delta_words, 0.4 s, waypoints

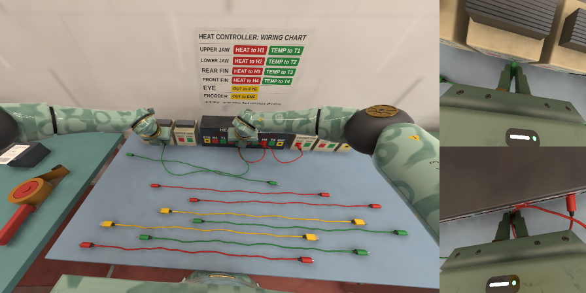R 91 481 468, 2 90 43, 100 0 -5, 12. L -254 485 484, 3 90 44, 100 -1 -5, 12. Base. Camera 536, 0 73 68, 100 0 0

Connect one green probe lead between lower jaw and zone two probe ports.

R right 2 away 8 tipaway 1 close 12 L right 1 down 1 away 7 tipaway 1 close 12 B500500500
